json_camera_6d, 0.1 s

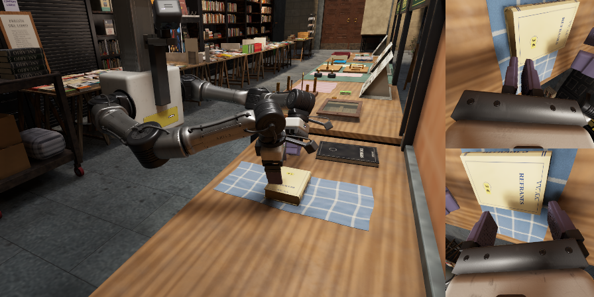R 155 55 804, 24 76 61, -28 65 -70, 84. L 233 9 938, -18 98 -12, -60 -21 -78, 10. Camera 472, -3 -92 -40
{"right": {"position": [0.155, 0.055, 0.804], "rotation": [0.931, -0.001, -0.365, -0.275, 0.655, -0.704], "gripper": 0.084}, "left": {"position": [0.233, 0.009, 0.938], "rotation": [0.783, 0.063, -0.619, -0.597, -0.206, -0.775], "gripper": 0.010}}

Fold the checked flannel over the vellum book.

{"right": {"position": [0.142, 0.053, 0.810], "rotation": [0.958, -0.048, -0.282, -0.187, 0.642, -0.744], "gripper": 0.079}, "left": {"position": [0.220, 0.005, 0.942], "rotation": [0.720, 0.073, -0.690, -0.669, -0.191, -0.718], "gripper": 0.015}}
